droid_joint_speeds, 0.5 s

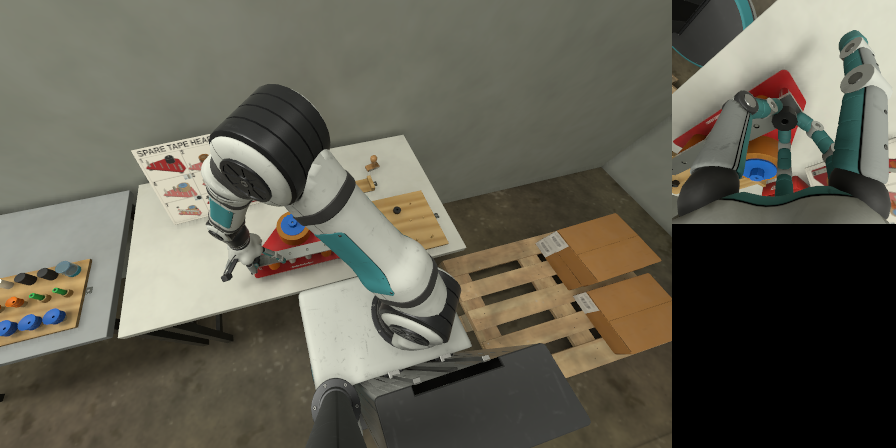R joints -49 36 116 0 28 45, 365 353 984, 0 0 -100, 100 7 0, 25, tips 0 -17 145, 89 -29 145, 13 17 146, -13 19 145, -89 -29 145. Torso joints 848. Base. Head -15 61. Camera 5 174 1776, 47 -13 -87, -26 -97 0

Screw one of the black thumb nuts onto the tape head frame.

[0.00, 0.00, -0.01, 0.00, 0.00, 1.97, 0.93, 0.000, 0.000, 0.000, 0.000, 0.000, 0.000, -0.002, 0.001, -0.001, 0.000, 0.000, 0.000, 0.000, 0.000, 0.000, 0.000, 0.000, 0.000, 0.000, 0.00, 0.00]
